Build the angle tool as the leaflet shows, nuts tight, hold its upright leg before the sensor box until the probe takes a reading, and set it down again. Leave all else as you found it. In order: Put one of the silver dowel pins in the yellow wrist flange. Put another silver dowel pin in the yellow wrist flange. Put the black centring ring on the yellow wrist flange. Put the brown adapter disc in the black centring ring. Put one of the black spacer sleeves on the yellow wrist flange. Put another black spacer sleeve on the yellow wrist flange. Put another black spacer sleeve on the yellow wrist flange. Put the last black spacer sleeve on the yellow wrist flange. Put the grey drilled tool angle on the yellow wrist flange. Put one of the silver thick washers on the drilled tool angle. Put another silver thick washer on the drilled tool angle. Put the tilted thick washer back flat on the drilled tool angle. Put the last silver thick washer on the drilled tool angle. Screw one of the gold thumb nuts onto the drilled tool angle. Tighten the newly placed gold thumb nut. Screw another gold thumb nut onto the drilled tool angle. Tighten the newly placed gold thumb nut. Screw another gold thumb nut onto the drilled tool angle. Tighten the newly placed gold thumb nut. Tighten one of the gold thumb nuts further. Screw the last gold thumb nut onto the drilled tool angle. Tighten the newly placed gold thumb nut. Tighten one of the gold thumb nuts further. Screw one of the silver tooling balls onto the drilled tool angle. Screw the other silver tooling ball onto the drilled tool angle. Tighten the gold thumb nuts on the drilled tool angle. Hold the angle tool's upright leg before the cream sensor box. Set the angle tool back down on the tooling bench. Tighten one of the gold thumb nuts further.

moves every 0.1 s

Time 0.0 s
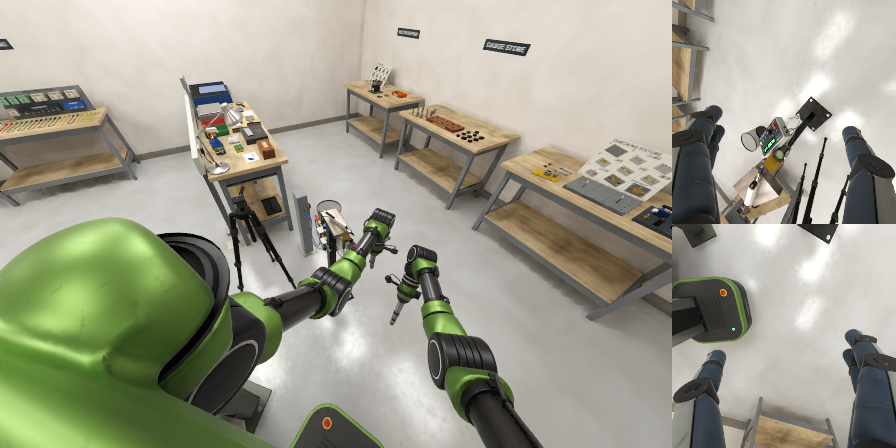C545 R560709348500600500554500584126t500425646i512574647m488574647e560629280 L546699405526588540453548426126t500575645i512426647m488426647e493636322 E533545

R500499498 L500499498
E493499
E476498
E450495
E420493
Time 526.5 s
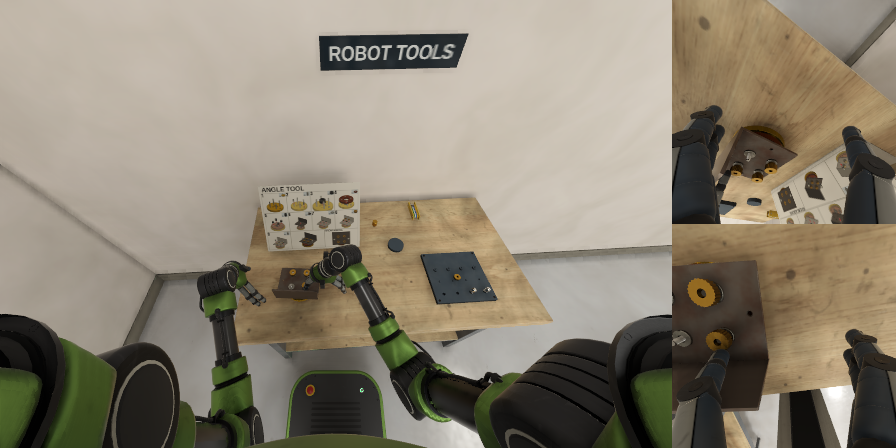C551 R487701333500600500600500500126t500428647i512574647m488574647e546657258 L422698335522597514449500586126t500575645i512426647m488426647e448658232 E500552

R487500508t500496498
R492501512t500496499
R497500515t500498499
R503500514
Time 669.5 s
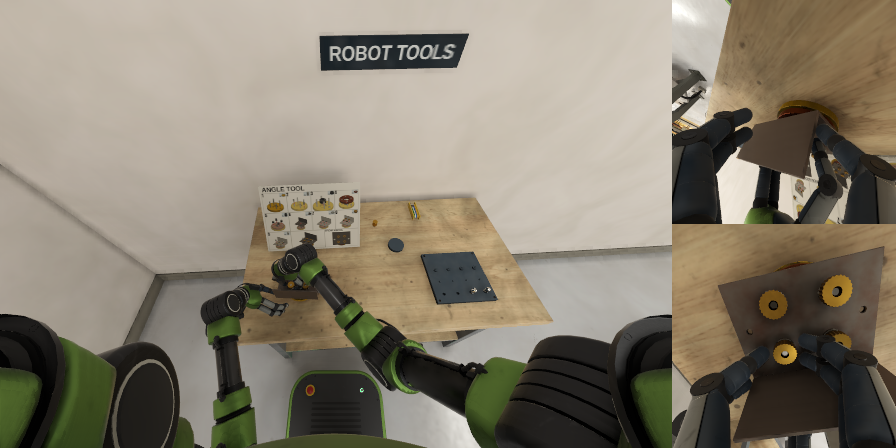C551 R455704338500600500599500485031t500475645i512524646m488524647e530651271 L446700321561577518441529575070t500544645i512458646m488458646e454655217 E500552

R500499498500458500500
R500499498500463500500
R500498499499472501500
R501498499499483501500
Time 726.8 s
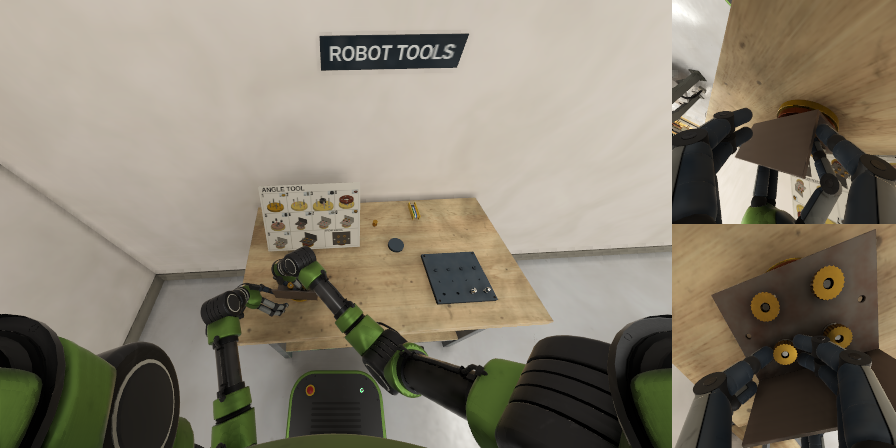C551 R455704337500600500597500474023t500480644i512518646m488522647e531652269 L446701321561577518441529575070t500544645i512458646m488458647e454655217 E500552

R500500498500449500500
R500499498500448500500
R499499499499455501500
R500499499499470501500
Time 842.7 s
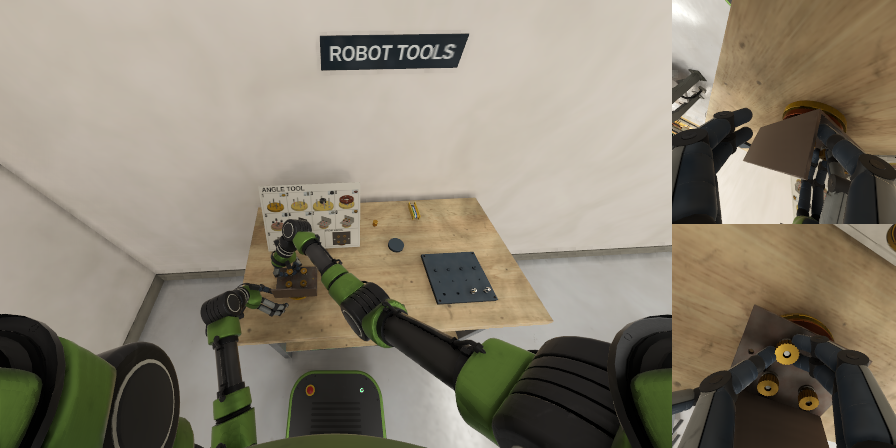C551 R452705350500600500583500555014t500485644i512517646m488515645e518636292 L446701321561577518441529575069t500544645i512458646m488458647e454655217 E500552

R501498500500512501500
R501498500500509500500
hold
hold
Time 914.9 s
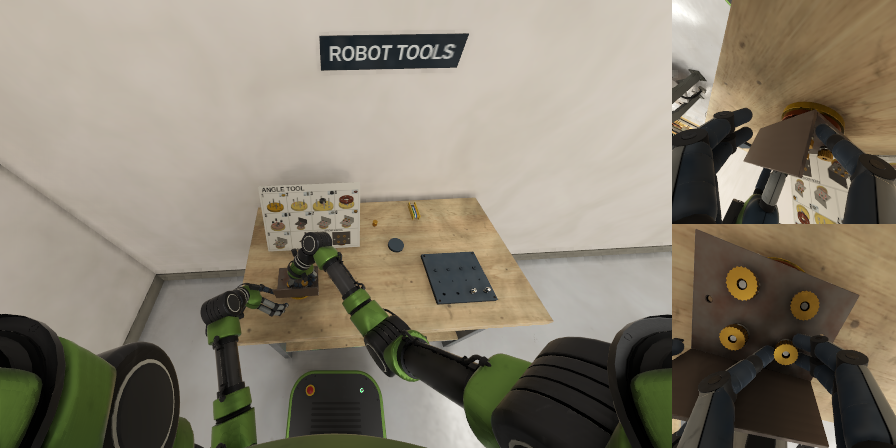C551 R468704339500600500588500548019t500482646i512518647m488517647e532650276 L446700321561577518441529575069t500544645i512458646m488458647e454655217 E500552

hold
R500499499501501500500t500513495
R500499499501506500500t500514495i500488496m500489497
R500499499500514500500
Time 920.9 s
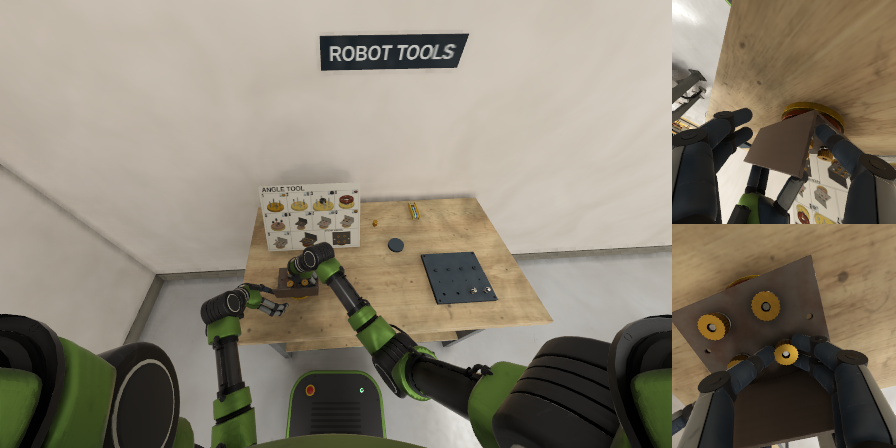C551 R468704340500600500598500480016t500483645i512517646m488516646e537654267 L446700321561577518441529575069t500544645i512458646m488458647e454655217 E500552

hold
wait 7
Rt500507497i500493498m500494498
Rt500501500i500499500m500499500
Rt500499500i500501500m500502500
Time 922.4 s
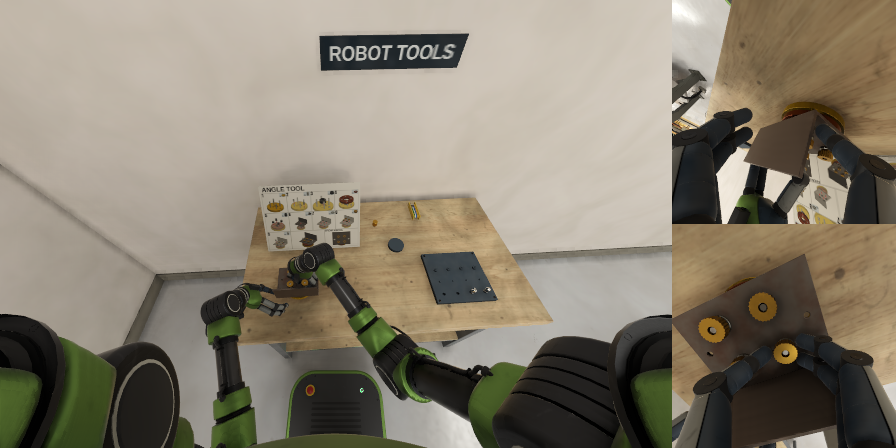C551 R468704340500600500597500477028t500477645i512522647m488522647e537654267 L446701321561577518441529575069t500544645i512458646m488458647e454655217 E500552

Rm500504500
hold
hold
R501499499500495500500
R501499498500485500500
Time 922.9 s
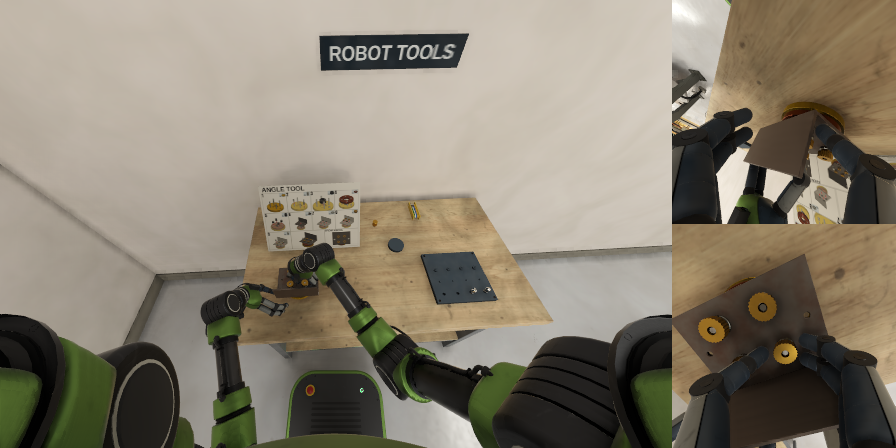C551 R468704340500600500598500478032t500475645i512524647m488524647e537654267 L446701321561577518441529575069t500544645i512458646m488458647e454655217 E500552

R500499498500470500500
R500499498500454500500
R500499498500448500500
R500498499500451500500
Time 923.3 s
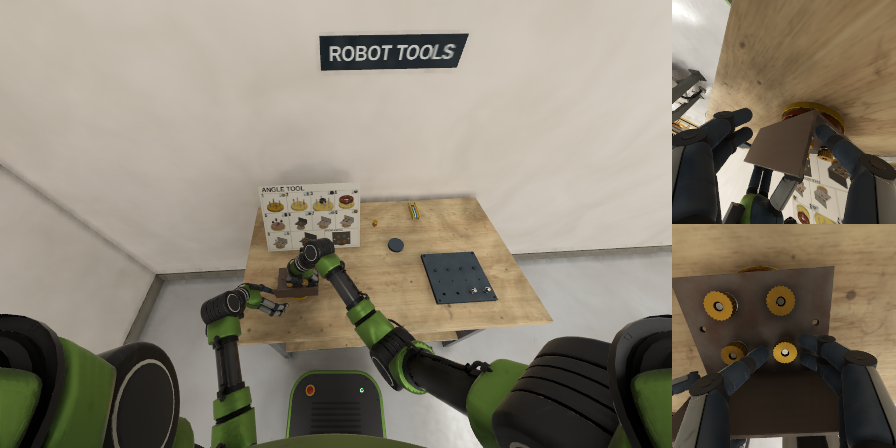C551 R468704339501600500598499518032t500475645i512525647m488524647e535652271 L446700321561578518441529575069t500544645i512458646m488458647e454655218 E500552

R500498499500464500500
R500498498499479500500
hold
hold
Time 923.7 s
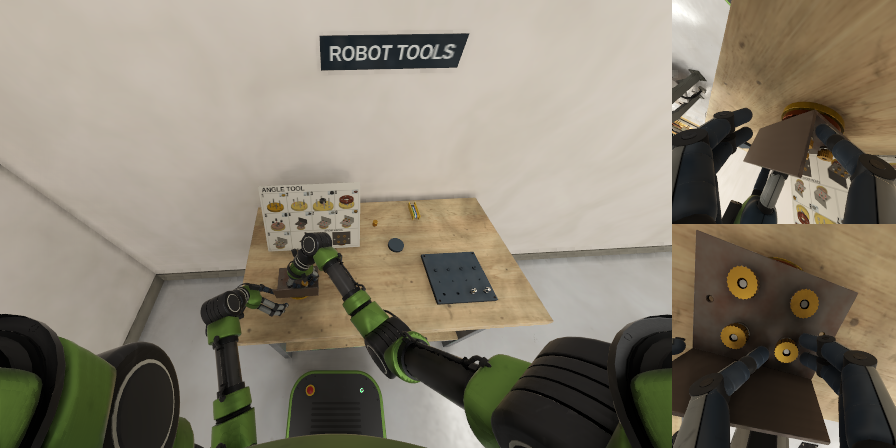C551 R468704339500600500588499547032t500475645i512525647m488524647e532650276 L446701321561577518441529575069t500544645i512458646m488458647e454655217 E500552

hold
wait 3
R500500500
R500501500
hold
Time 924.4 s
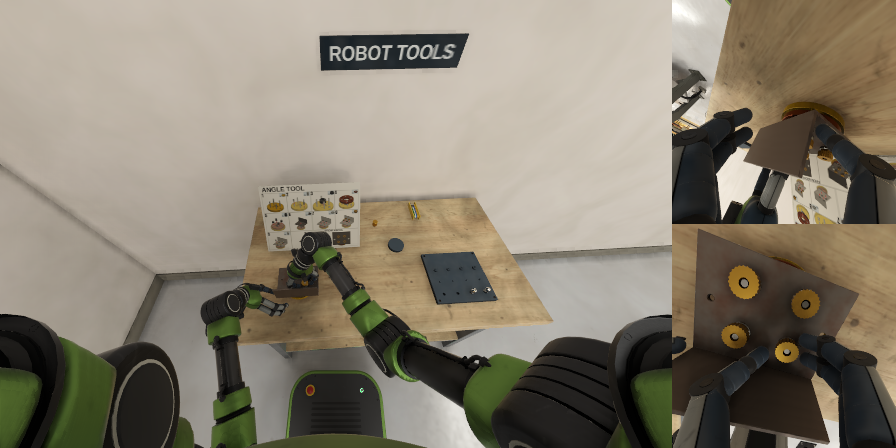C551 R468704339501600500588500548032t500475645i512525647m488524647e532650276 L446700321561577518441529575069t500544645i512458646m488458647e454655217 E500552

hold
hold
hold
Rt500504501i500494500m500495500
hold
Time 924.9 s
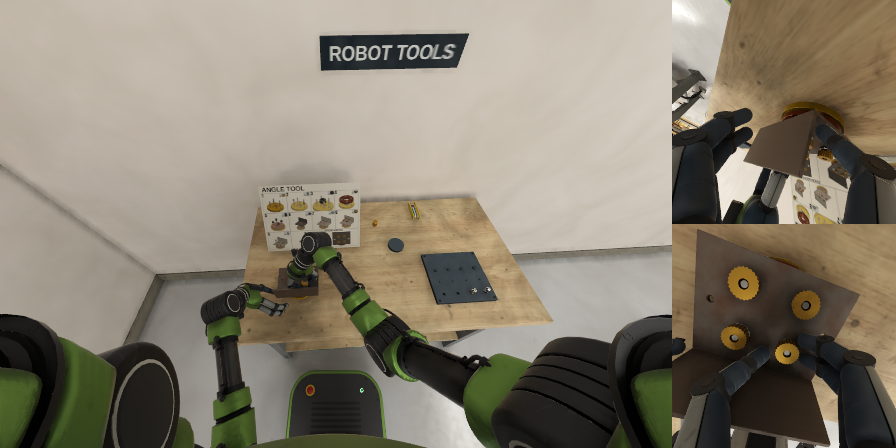C551 R468704339501600500588500548028t500477646i512522647m488522647e532650276 L446700321561577518441529575069t500544645i512458646m488458647e454655217 E500552

Rt500505500i500494500m500495500
Rt500506500i500494500m500494500
Rt500506500i500499500m500495500
Rt500506500m500498500
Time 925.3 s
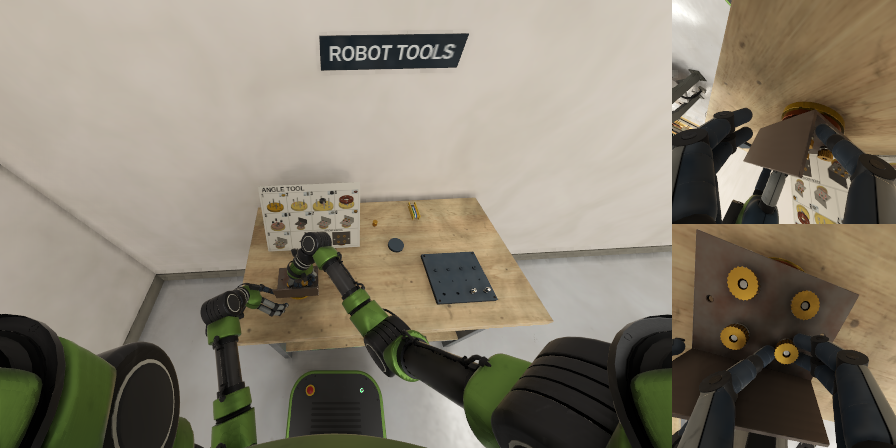C551 R468704339500600500588500548019t500483646i512519647m488518647e532650276 L446700321561577518441529575069t500544645i512458646m488458647e454655217 E500552

Rt500504499i500495499m500497499
Rt500510495i500489496m500491496
Rt500516492i500483494m500485494
Rt500518491i500482493m500483494
R501499499500503501500
R501498499501509501500m500485495
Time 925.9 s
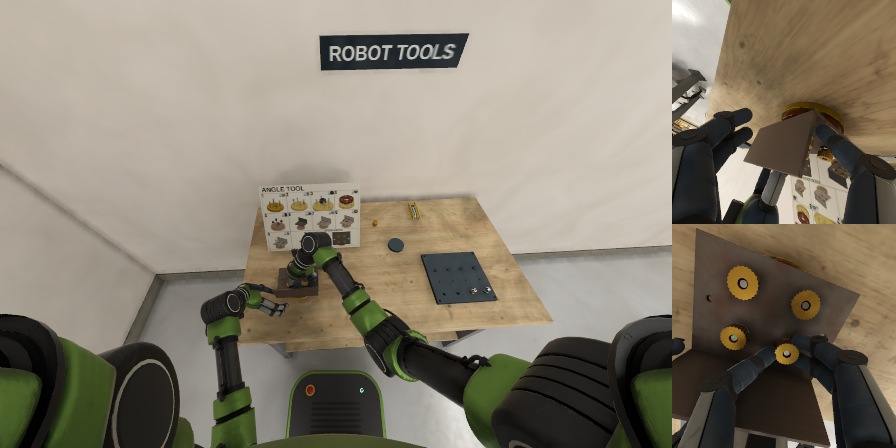C551 R468704339501600500588500548015t500484645i512517647m488516646e532650276 L446700321561577518441529575069t500544645i512458647m488458647e454655217 E500552

R500498499501520500500m500485494
R500499499500531500500
R500499499500539500500
R501499500500543501500
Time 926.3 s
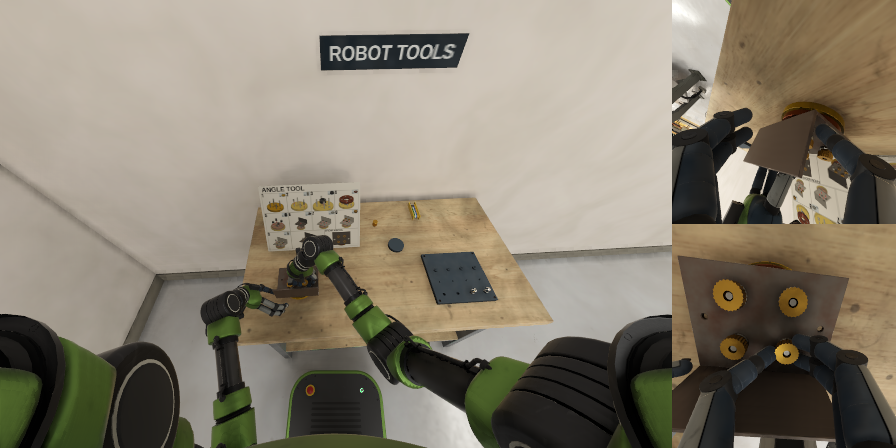C551 R468704339501600500597499522015t500484645i512517647m488516646e534652272 L446700321561577518441529575069t500544645i512458646m488458646e454655217 E500552

R501499500500541501500
R501499500501534501500
R500500499501524500500
R500499499501514500500
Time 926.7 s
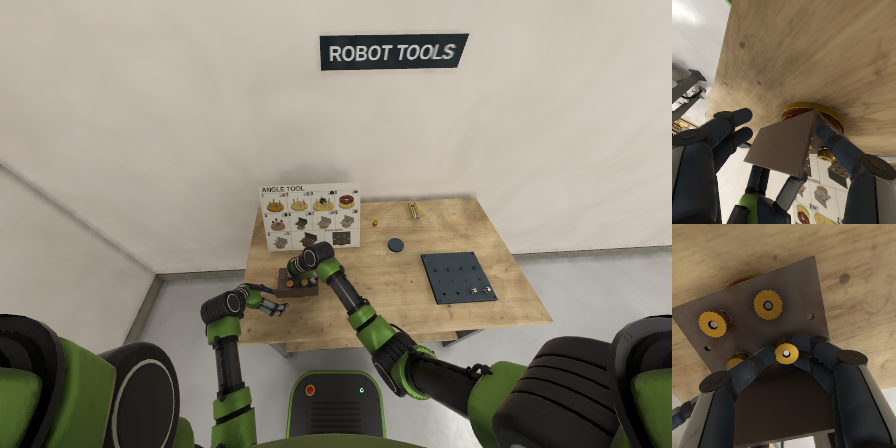C551 R468704340500600500599500483015t500484645i512517647m488516646e537654267 L446700321561577518441529575069t500544645i512458646m488458647e454655217 E500552

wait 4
Rt500513494i500488495m500489496
R501500499t500505499i500496499m500496499
Rt500499500i500501500m500501500
Rt500498500i500502500m500502500
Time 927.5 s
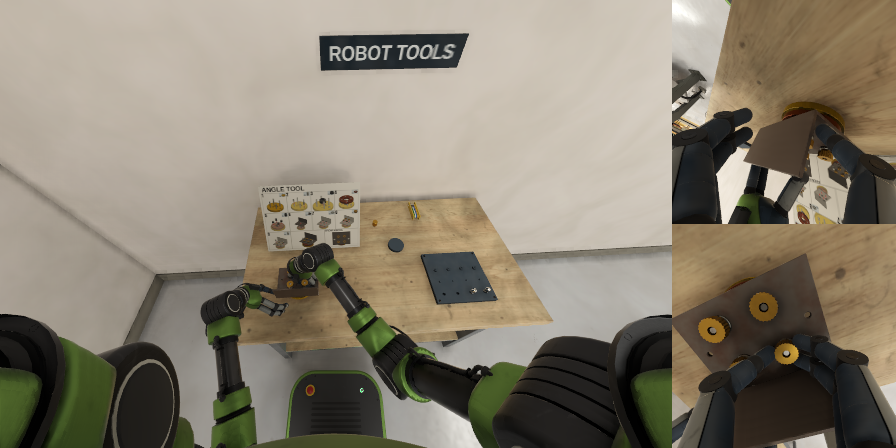C551 R468704340500600500597500477019t500482645i512519647m488517647e537654267 L446700321561578518441529575069t500544645i512458646m488458647e454655217 E500552

Rt500497500i500503500m500503500
Rt500496500i500504500m500504500
Rt500494500i500506500m500506500
Rt500495500i500504500
hold
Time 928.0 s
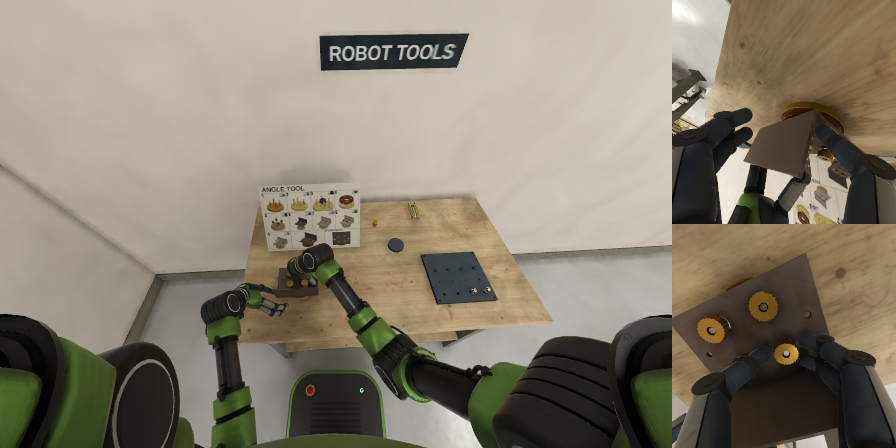C551 R468705340500600500597500477030t500476645i512524647m488523647e537654267 L446701321561577518441529575069t500544645i512458646m488458647e454655217 E500552

hold
R501499499500498500500t500499500
R500499499500490500500
R500500499500478500500
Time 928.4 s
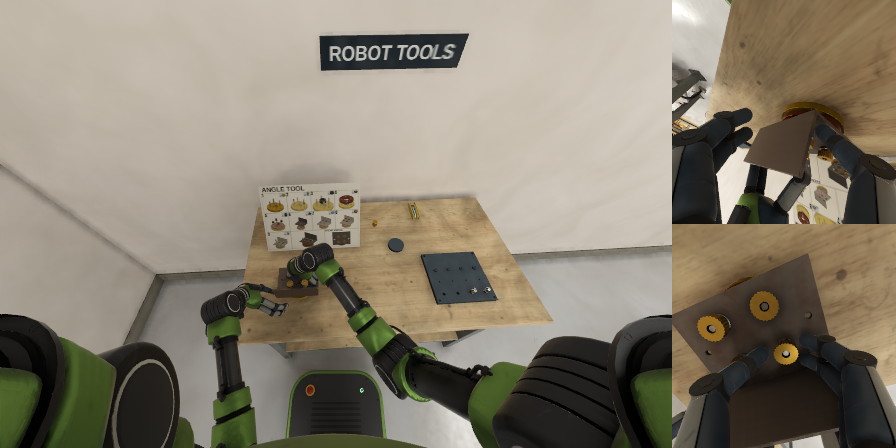C551 R468704340500600500598500482033t500475645i512525647m488524647e537654267 L446700321561577518441529575069t500544645i512458646m488458647e454655218 E500552

R500500498500462500500
R501499498500450500500
R501498498500449501500
R501498499499456501500
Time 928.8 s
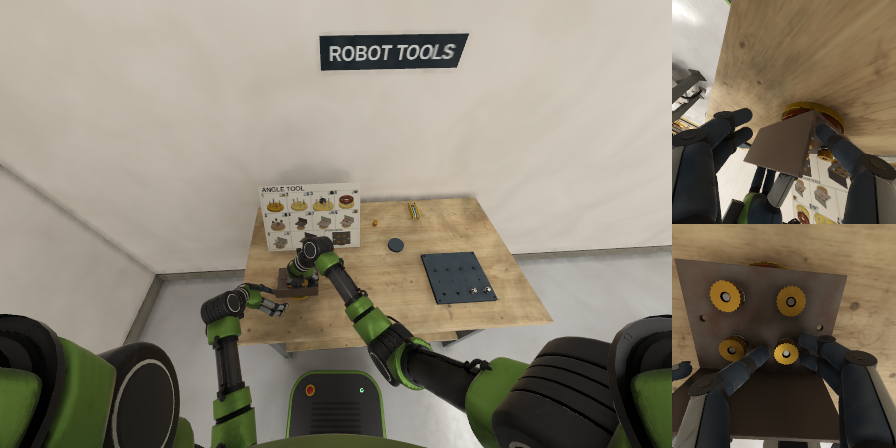C551 R468705339500600501595499531033t500474645i512525647m488524647e534652272 L446701321561578518441529575069t500544645i512458646m488458647e454655217 E500552

R501498499499471501500
hold
hold
hold
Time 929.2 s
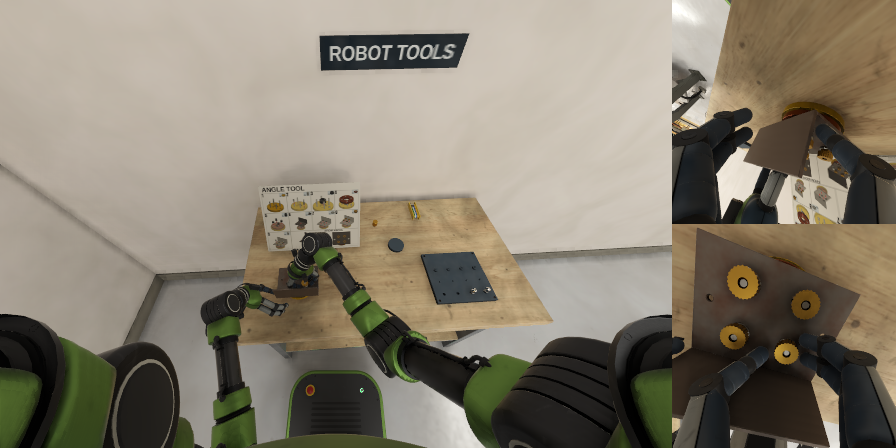C551 R468704339500600500587500549033t500474645i512525647m488524647e532650276 L446700321561577518441529575069t500544645i512458646m488458647e454655217 E500552

hold
hold
Rt500504500i500494500m500495500
hold
Rt500504500i500494499m500495500
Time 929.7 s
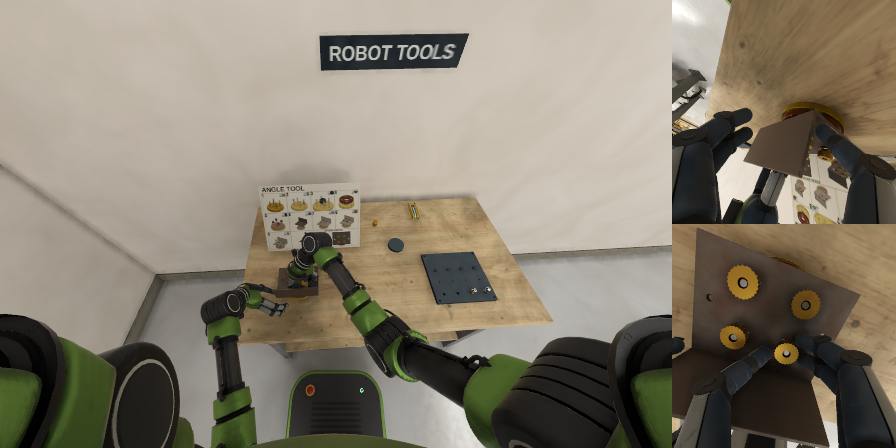C551 R468704339500600500587500549026t500478645i512520647m488521647e532650276 L446701321561577518441529575069t500544645i512458646m488458647e454655217 E500552

Rt500504500i500494499m500495500
Rt500504500i500497500m500495500
Rt500504500i500499500m500495500
Rt500504500m500499500
Rt500503499i500496499m500497499
R500500499t500510496i500490497m500491497
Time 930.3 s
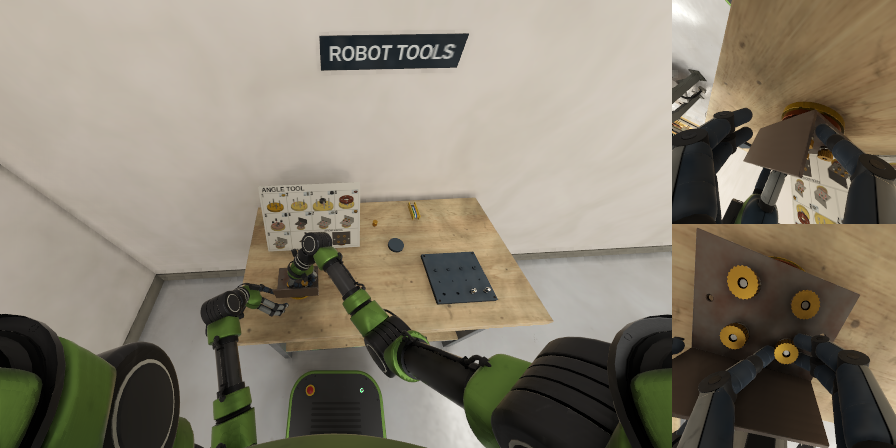C551 R468704339500600500587500548018t500483645i512518647m488517647e532650276 L446700321561577518441529575069t500544645i512458646m488458647e454655217 E500552

Rt500516493i500484494m500485494
R500500499500504500500t500517492i500483493m500484493
R500500499500510500500
R500500500500520500500t500517493i500484494m500485494
R500499500500530500500
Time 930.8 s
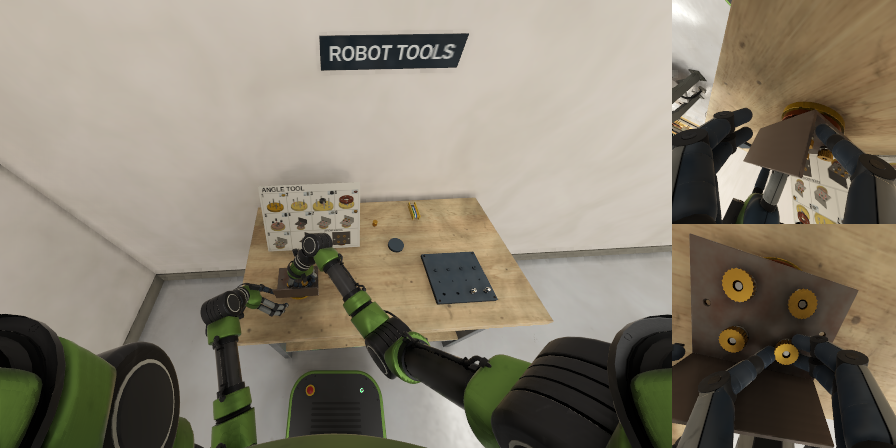C551 R468705339500600500591500541015t500484644i512517646m488515646e533651275 L446700321561577518441529575069t500544645i512458646m488458647e454655217 E500552

R500499500501538500500
R500499500501543500500
R500499500501541500500
R501499500500535501500
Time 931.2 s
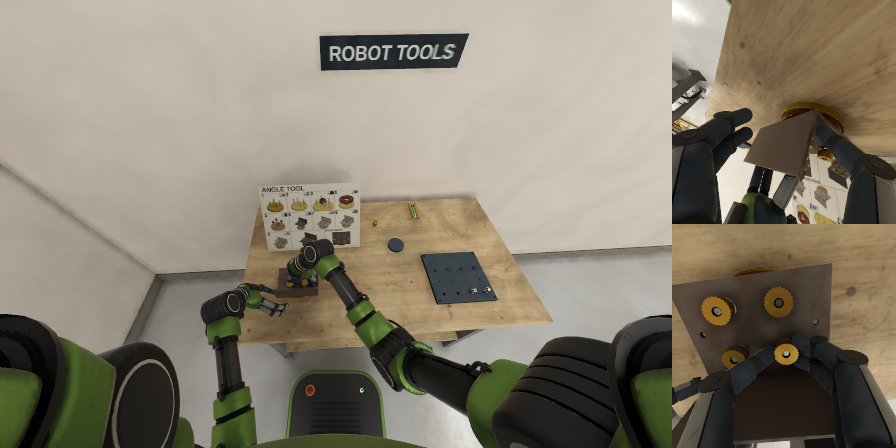C551 R468705339501600500600499505015t500484644i512517646m488515646e536653269 L446700321561577518441529575069t500544645i512458646m488458647e454655217 E500552

R501499500500524501500
R501498500500514501500
hold
hold
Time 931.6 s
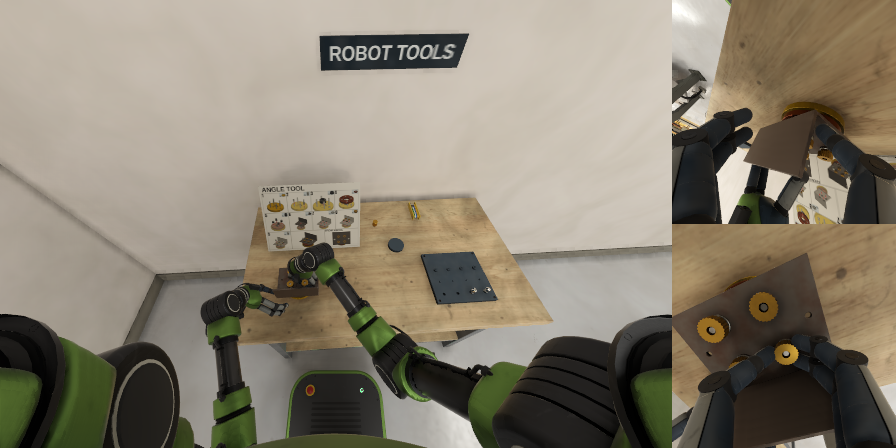C551 R468704340500600499597500478015t500484644i512517646m488515646e537654267 L446700321561577518441529575069t500544645i512458646m488458647e454655217 E500552

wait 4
R501499499t500509497i500492498m500492498
Rt500501500i500499500m500499500
Rt500499500i500501500m500501500
R501500498t500497500i500503500m500502500
Rt500497499i500504499m500503499
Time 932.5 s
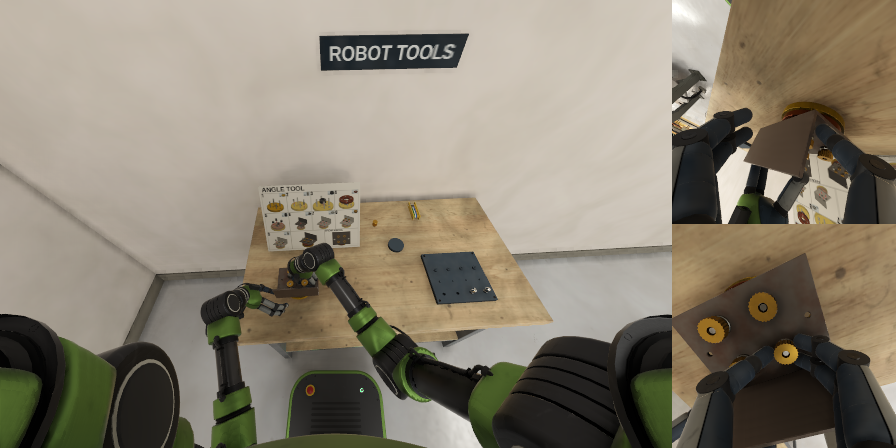C551 R468704340500600500597500477021t500481645i512519647m488518647e537654267 L446701321561577518441529575069t500544645i512458646m488458647e454655217 E500552

Rt500494500i500506500m500507500
Rt500494500
Rt500496501i500503500
hold
hold
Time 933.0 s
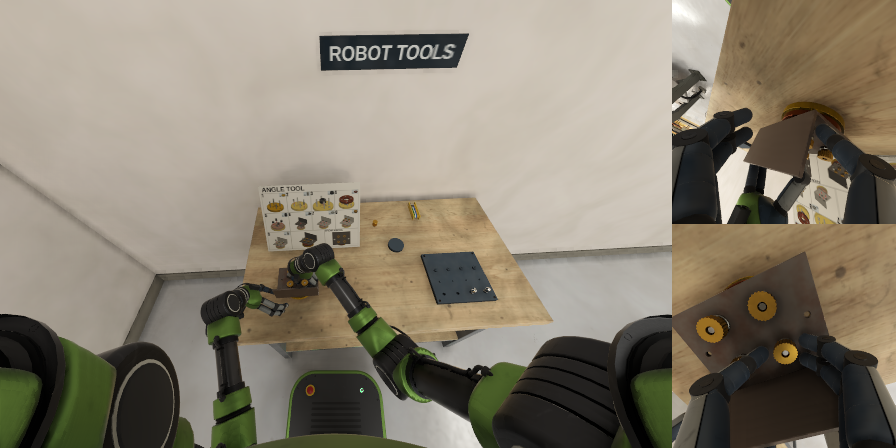C551 R468705339500600500597500477032t500475645i512524646m488524647e537654266 L446700321561577518441529575069t500544645i512458646m488458647e454655217 E500552

R500499499500494500500
R501499499500485500500
R501499499500470500500
R501499499501455500500
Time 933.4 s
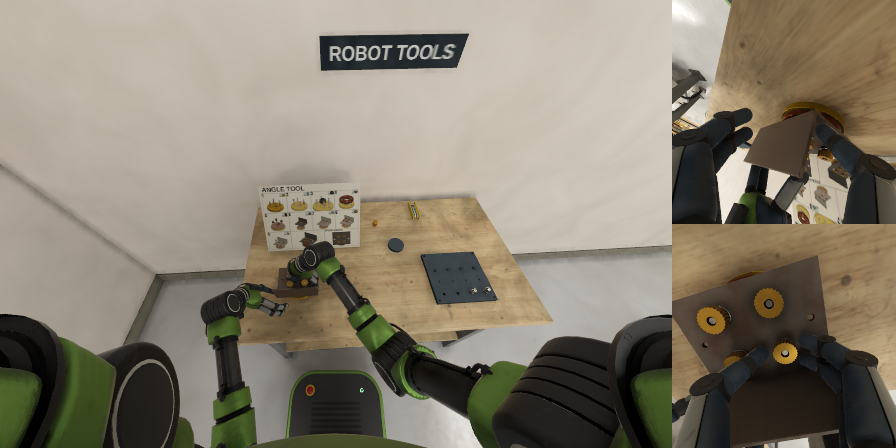C551 R468705339500600500600500496033t500475646i512524646m488524647e536654268 L446700321561577518441529575069t500544645i512458646m488458647e454655218 E500552

R501499498500448500500
R500499499500451500500
R500499499500464500500
R500499499500479501500
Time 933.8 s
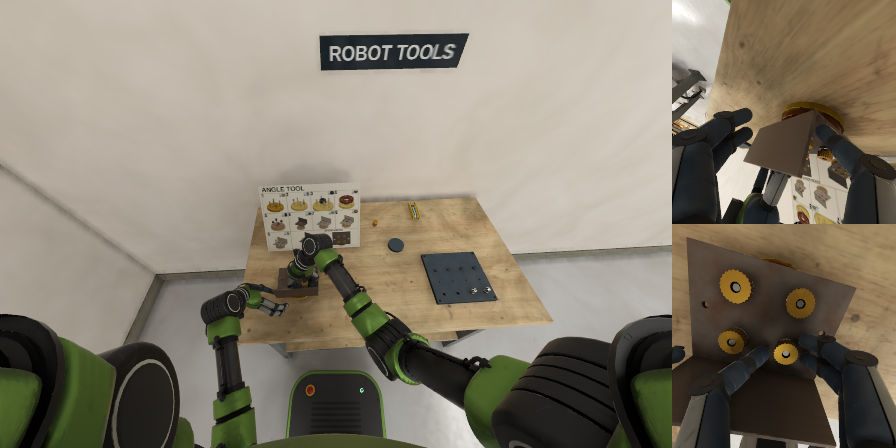C551 R468705339500600501590499544033t500475646i512524646m488524647e533651275 L446701321561577518441529575069t500544645i512458646m488458646e454655217 E500552

hold
hold
hold
hold
Rt500504500i500496500m500496500
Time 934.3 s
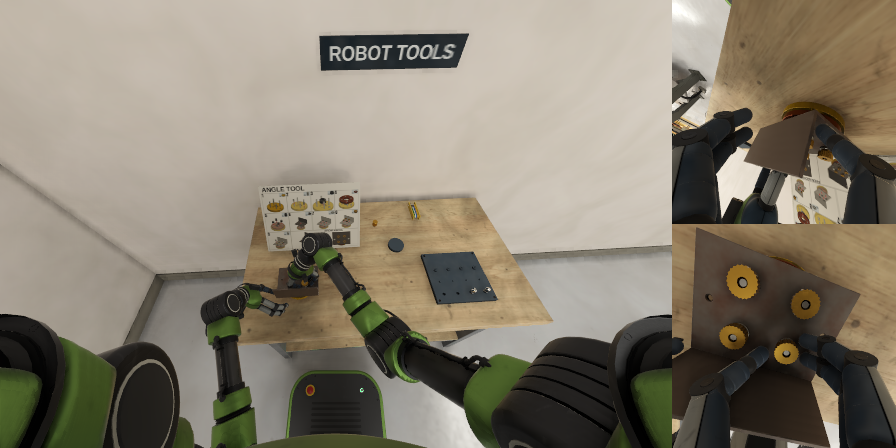C551 R468704339500600500588500548032t500475646i512524646m488524647e532650276 L446700321561577518441529575069t500544645i512458646m488458647e454655217 E500552

Rt500505500i500495500m500495500
Rt500505500m500495500
Rt500505500i500495500m500495500
Rt500505500i500495500m500495500
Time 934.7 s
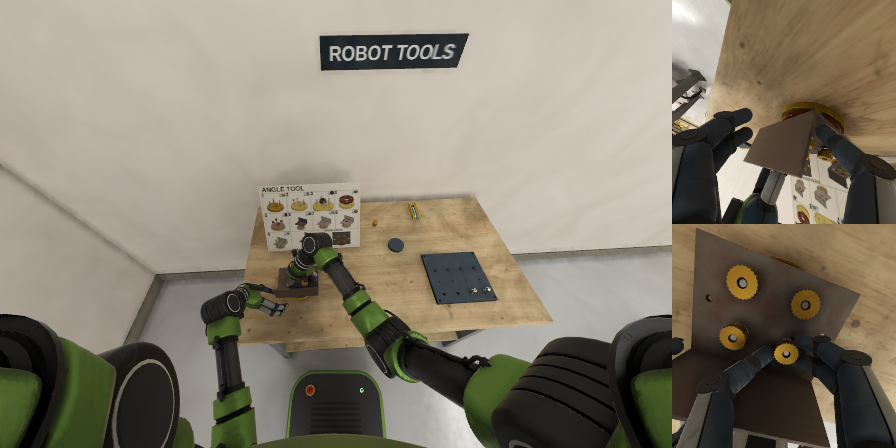C551 R468704339500600500588500548021t500481646i512519647m488518647e532650276 L446700321561577518441529575069t500544645i512458646m488458647e454655217 E500552

Rt500505500i500500501m500495500
Rt500501500i500499500m500499500
Rt500509496i500492497m500493497
Rt500515493i500486495m500488495
Rt500516493i500486495m500487495
R501499499500501500500i500486495
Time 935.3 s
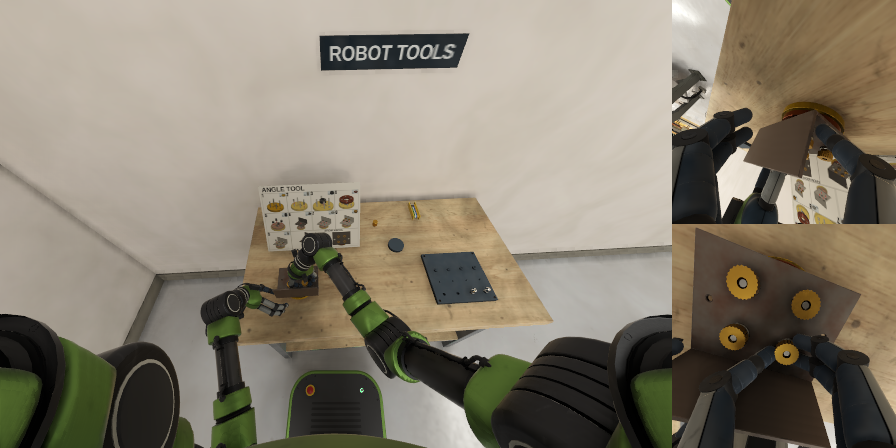C551 R468705339500600500588500548016t500484645i512518647m488516646e532650276 L446701321561577518441529575069t500544645i512458646m488458647e454655217 E500552

R501498499500507500500
R500498499500515500500
R500499499500526500500
R500499500500534500500
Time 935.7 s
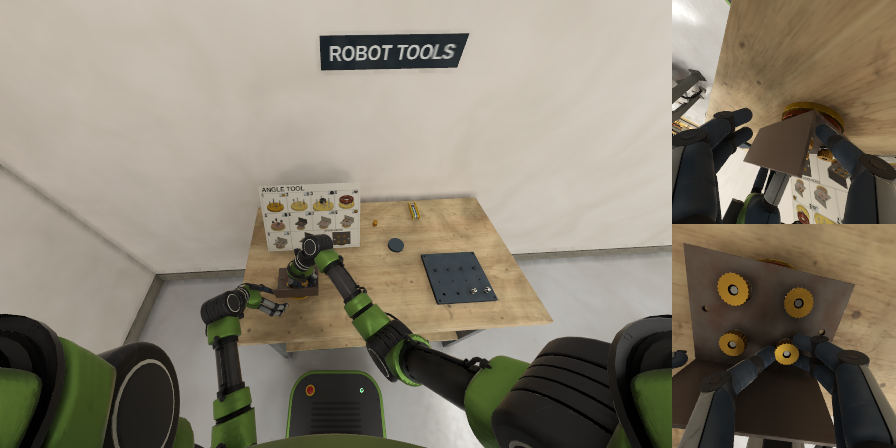C551 R468705339500600500595500532016t500484645i512518646m488516646e533651274 L446700321561577518441529575069t500544645i512458646m488458647e454655217 E500552

R500499500500540500500t500516493i500486495m500487495
R500499500500541500500i500485495
R501499500500537501500t500517493m500486495
R501499499501530501500t500519491i500483493m500484494
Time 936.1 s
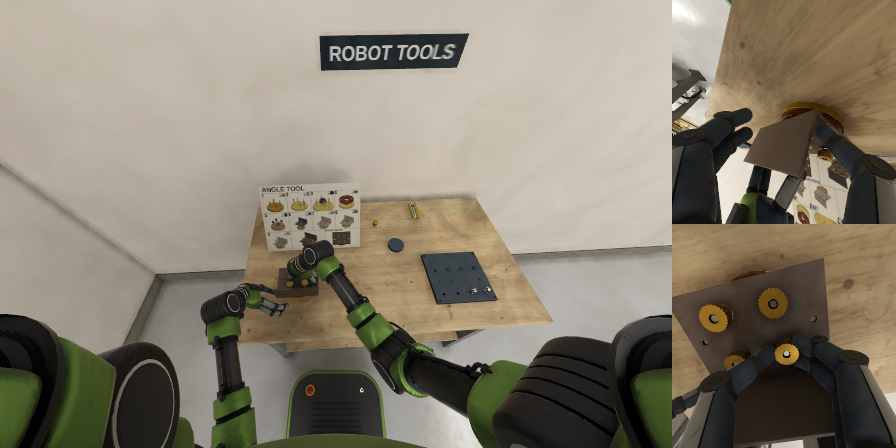C551 R468705339500600499600499490015t500484645i512518646m488516646e536653269 L446700321561577518441529575069t500544645i512458646m488458647e454655217 E500552

R501499499501520501500t500520491i500482493
Rt500521490m500483493
hold
Ri500482493
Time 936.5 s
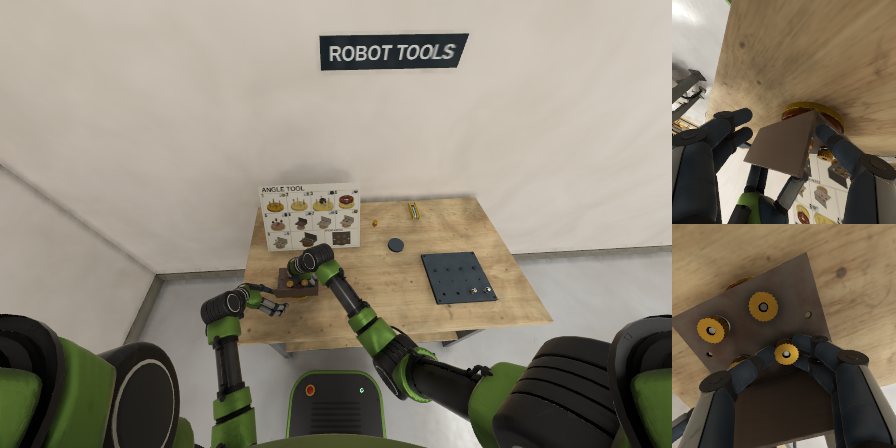C551 R468705339500600500597500477015t500484645i512517646m488515646e537654266 L446701321561577518441529575069t500544645i512458647m488458647e454655217 E500552

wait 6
R502498499t500511496i500490497m500491497
Rt500499500i500499500m500499500
Rt500499500i500501500m500501500
R501498499t500498500i500503500m500503500
Rt500498500i500504500m500504500
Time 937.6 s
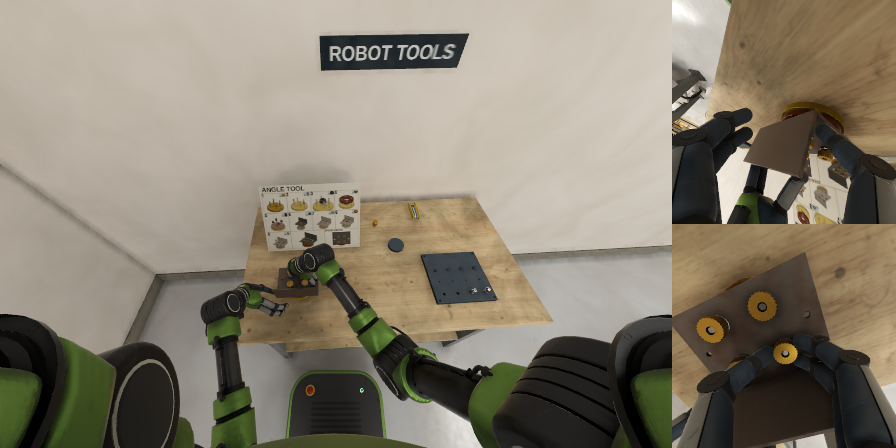C551 R468704339500600500597500477020t500481645i512519647m488517647e537654266 L446700321561577518441529575069t500544645i512458646m488458647e454655217 E500552

Rt500494500i500506500m500507500
Rt500494500i500504500m500506500
hold
hold
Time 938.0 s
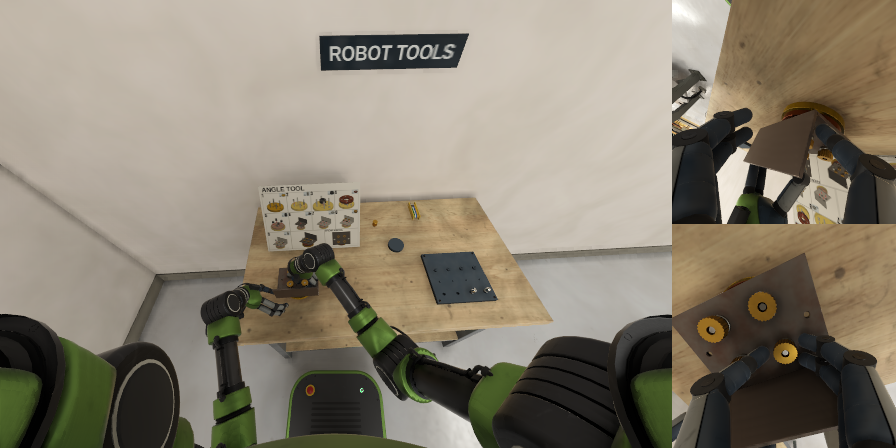C551 R468704339500600500597500477031t500476645i512524647m488523647e537654266 L446701321561577518441529575069t500544645i512458646m488458647e454655217 E500552

Rm500501500
R501499499500494500500
R501500499500485500500
R501500498500470499500
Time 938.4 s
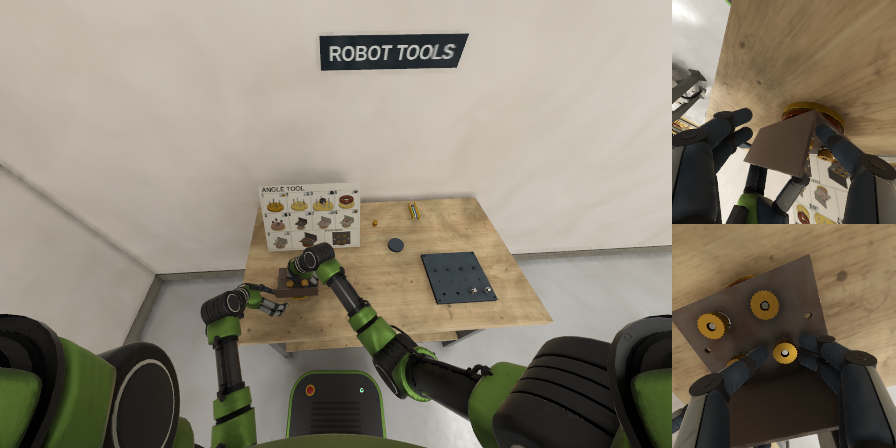C551 R468704340500600500599500486033t500474645i512524647m488524647e537654267 L446700321561577518441529575069t500544645i512458646m488458647e454655218 E500552

R501500498500455500500
R501499498500448500500
R500498498500451501500
R500499499499464501500
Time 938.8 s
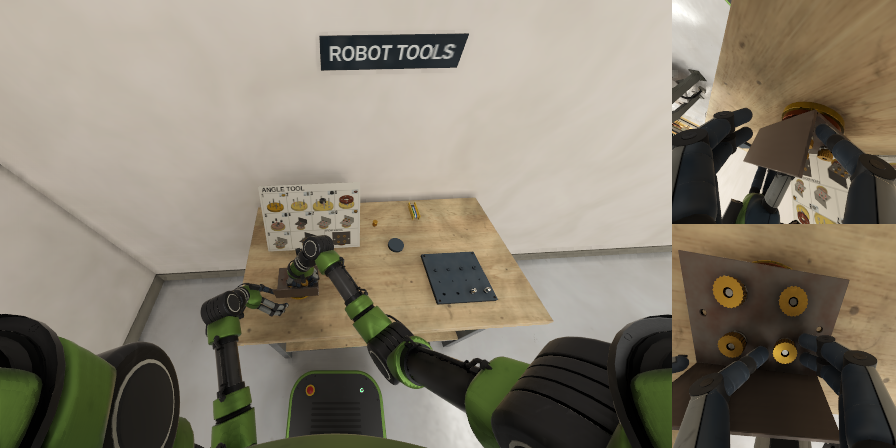C551 R468704339500600501593499537033t500474645i512524647m488524647e534652273 L446701321561578518441529575069t500544645i512458646m488458647e454655217 E500552

R500499498499479500500
R501499499
hold
R501499499500499500500
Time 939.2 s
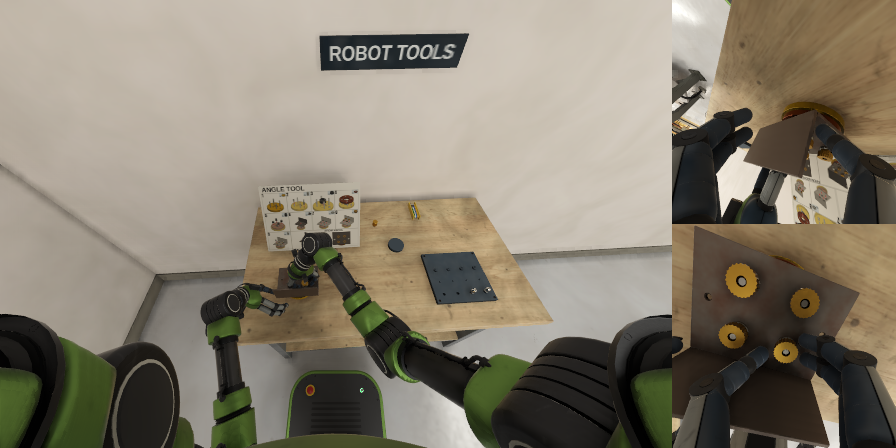C551 R468704339500600500588500548033t500474645i512524647m488524647e532650276 L446700321561577518441529575069t500544645i512458646m488458647e454655217 E500552

hold
hold
Rt500504500i500495500m500496500
Rt500505500m500495500
Rt500505500i500495500m500495500
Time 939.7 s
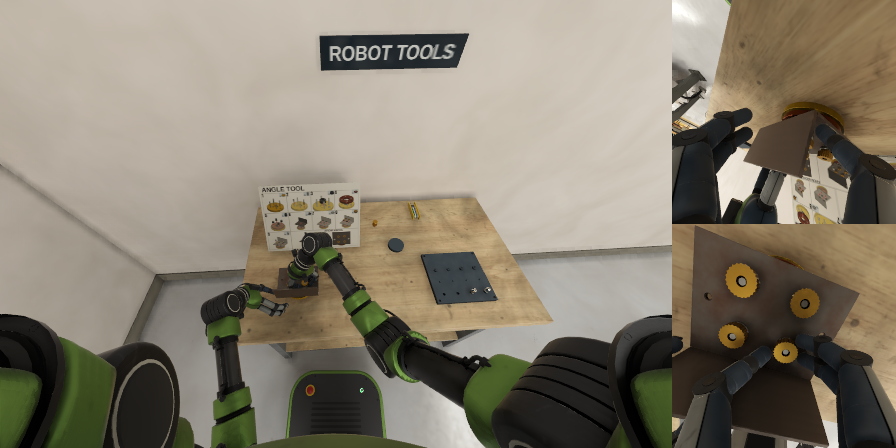C551 R468704339500600500588500548025t500478645i512520647m488521647e532650276 L446701321561577518441529575069t500544645i512458646m488458647e454655217 E500552

Rt500505500i500495500m500495500
Rt500505500i500494500m500495500
Rt500505500i500499500m500495500
R500499499500501500500t500499500m500495500
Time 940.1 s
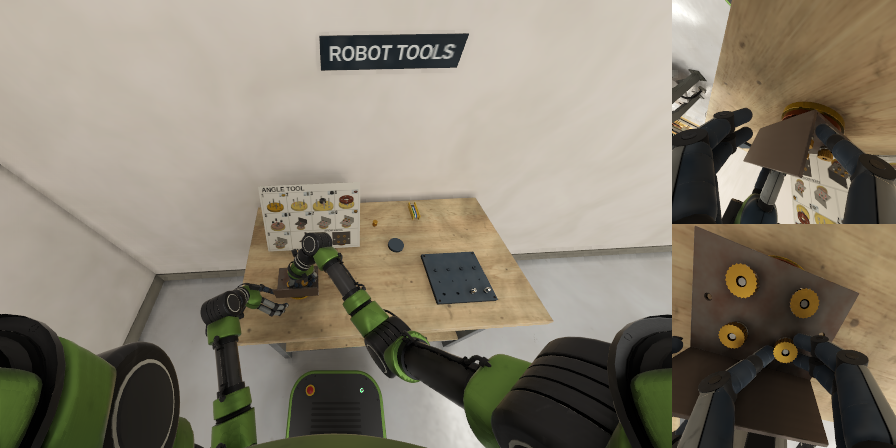C551 R468704339500600500588500548018t500482646i512519648m488516647e532650276 L446700321561577518441529575069t500544645i512458646m488458647e454655217 E500552

R500500499500507500500t500499500i500500499m500498500
R500500500500515500500t500509497i500490497m500494498
R500500500500526500500t500518493i500484495m500488495
R500499499501534500500t500518493i500485495m500487495
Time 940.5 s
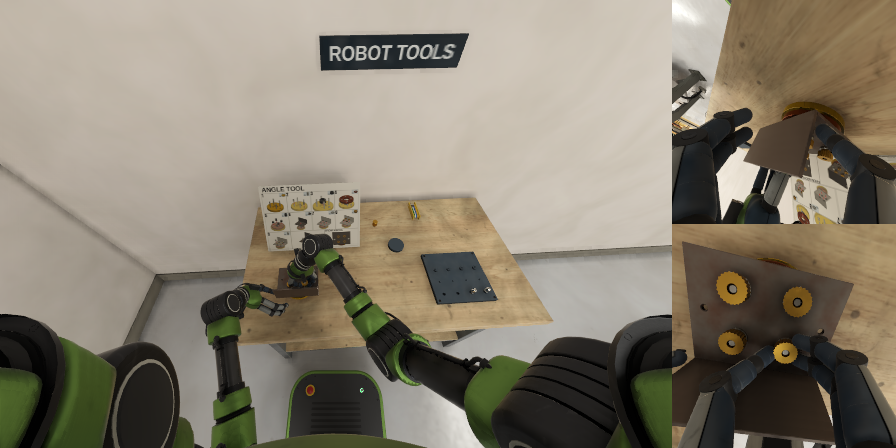C551 R468704339501600499595500533016t500483645i512517647m488515647e533651274 L446700321561577518441529575069t500544645i512458646m488458647e454655217 E500552

R500498500501540500500m500487495
R500498500501541501500i500486495
R500498500500537501500t500517493i500485495
R500499500501531501500t500519491i500483494m500486494
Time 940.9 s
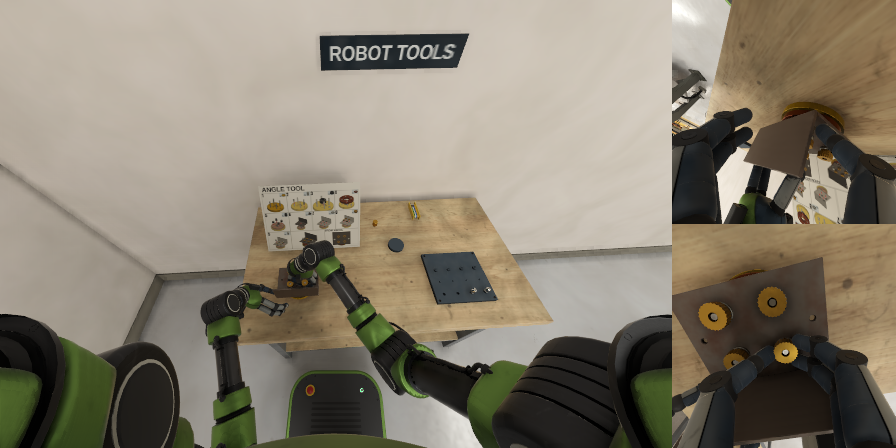C551 R468704339501600499600499491015t500483645i512517647m488514646e536653269 L446700321561577518441529575069t500544645i512458646m488458647e454655217 E500552

R501499500501520501500t500521490i500482493m500484493
R501499500t500522489i500480492m500483493
hold
R501498500500501500500
